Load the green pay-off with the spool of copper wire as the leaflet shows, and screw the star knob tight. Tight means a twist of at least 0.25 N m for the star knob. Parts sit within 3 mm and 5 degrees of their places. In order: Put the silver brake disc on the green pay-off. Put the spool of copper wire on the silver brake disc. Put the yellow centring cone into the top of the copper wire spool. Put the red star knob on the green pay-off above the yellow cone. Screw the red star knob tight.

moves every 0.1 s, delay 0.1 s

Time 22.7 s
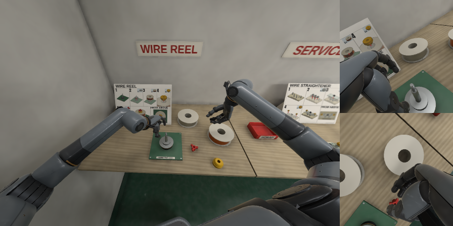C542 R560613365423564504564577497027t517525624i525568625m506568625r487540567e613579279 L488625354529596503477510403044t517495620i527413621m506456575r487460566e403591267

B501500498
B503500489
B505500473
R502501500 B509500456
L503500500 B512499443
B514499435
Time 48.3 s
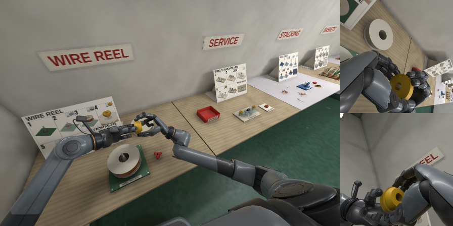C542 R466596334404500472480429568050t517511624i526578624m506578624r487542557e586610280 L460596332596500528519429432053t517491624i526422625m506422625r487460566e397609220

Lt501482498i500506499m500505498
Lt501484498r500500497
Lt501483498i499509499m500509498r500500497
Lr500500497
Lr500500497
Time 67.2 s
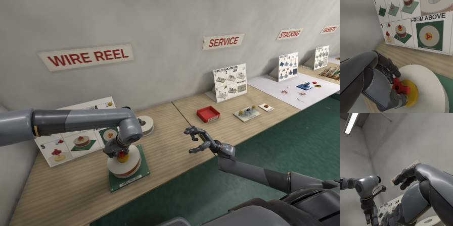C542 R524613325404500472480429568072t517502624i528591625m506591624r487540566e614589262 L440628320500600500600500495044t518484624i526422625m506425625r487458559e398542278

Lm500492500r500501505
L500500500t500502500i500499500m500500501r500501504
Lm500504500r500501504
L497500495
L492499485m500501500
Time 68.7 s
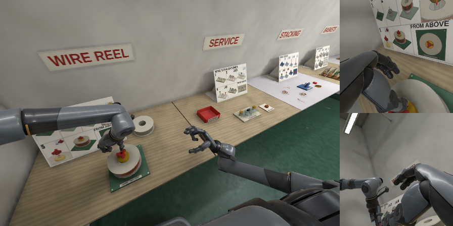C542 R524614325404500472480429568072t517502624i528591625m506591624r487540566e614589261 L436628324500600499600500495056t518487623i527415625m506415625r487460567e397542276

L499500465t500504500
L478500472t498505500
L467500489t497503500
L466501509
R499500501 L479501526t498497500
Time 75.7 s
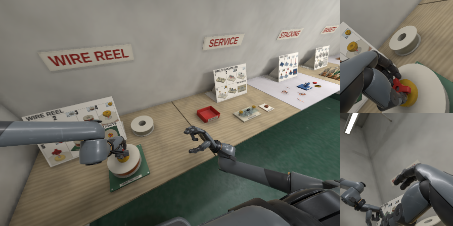C542 R524613326404500472480429568072t517502624i528591625m506591624r487540566e614589262 L441630322500600500512500401026t518478623i526430625m506439622r486458556e385527258

L500500502500507500500
L500500502499508500500
L501500502499508500500
L501500502500508500500
L501500502500508500500t495472491m500504499
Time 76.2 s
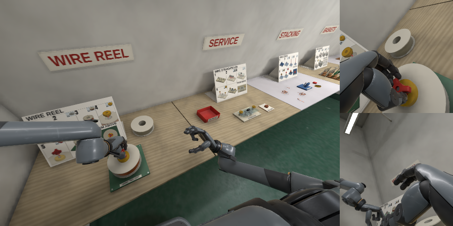C542 R524613326404500472480429568072t517502624i528591625m506591624r487540566e614589262 L441630322500600500502500400026t519478623i526431625m506440622r486458556e385526257

L500500501500499500500
hold
hold
hold
hold
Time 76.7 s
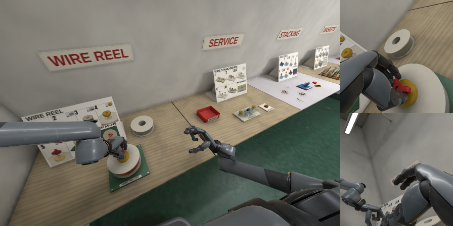C542 R524613326404500472480429568072t517502624i528591625m506591624r487540566e614589262 L441630322500600500502500400026t518478623i526431625m506439623r486458556e385526257

L499500502499496500500t497479494i499514496m500503499
L499500502499492500500t498493499i500505499m500501500
L499500502500495501500t501500500i500499500m500499500
L499499502t501501500i500498500m500498500
L499499501500500500500t501501500i500498500m500497500
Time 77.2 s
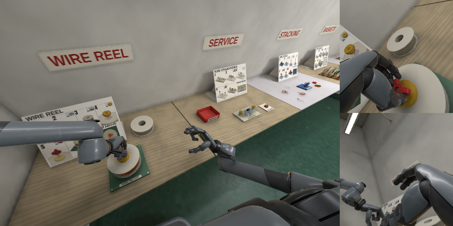C542 R524613326404500472480429568072t517502624i528591625m506591624r487540566e614589262 L441630322499600500510500400029t518481624i526430625m506439622r486458556e385527258

L500497501t500501499i500498500m500497500
L500494501t499503499i501495500m500491501r500501502
L500489501t499508500i501490500m500484502r500501505
L499482500t499514500i501486500m500480502r500501505
L496474499t499511500i501488500m500483501r500501506
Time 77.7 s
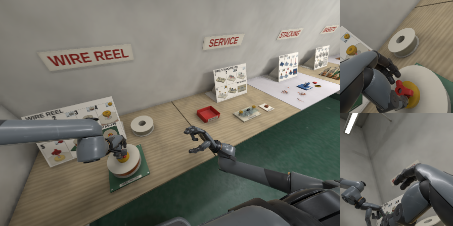C542 R524613325404500472480429568072t517502624i528591625m506591624r487540566e614589262 L441626323500600500510500400047t517487623i526421625m506426624r487459560e385524255

L489466496t500505500r500501505
L482462494r500501504
L479466494
L479475494r500500501
L484484496
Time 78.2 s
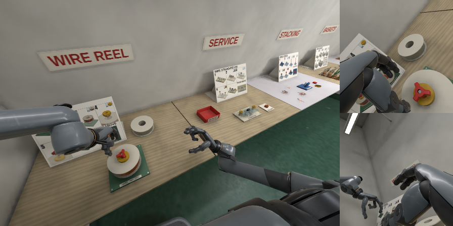C542 R524613326404500472480429568072t517502624i528591625m506591624r487540566e614589262 L432607320500600500510500400066t517495623i527412625m506412625r487460566e380519237

L490490497r500500501
L495495499
hold
hold
hold
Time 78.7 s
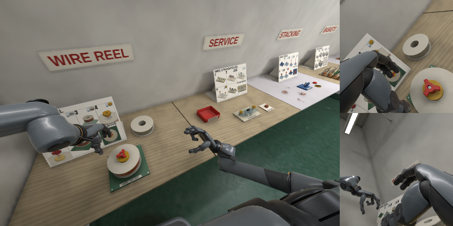C542 R524613325404500472480429568072t517502624i528591625m506591624r487540566e614589262 L429605319500600500510500400066t517495623i527412625m506412625r487460567e379520232

hold
hold
hold
hold
hold
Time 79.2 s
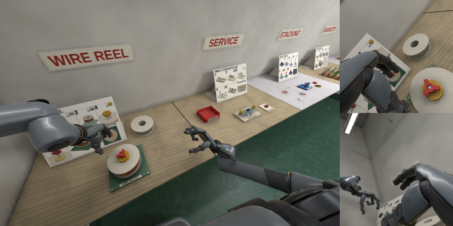C542 R524613325404500472480429568072t517502624i528591625m506591624r487540566e614589262 L429605319500600500510500400066t517495623i527412625m506412625r487460567e379520233

hold
hold
hold
hold
hold
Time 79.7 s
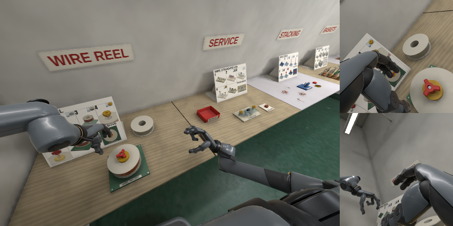C542 R524613325404500472480429568072t517502624i528591625m506591624r487540566e614589262 L429605319500600500510500400066t517495623i527412625m506412625r487460567e379520233

done
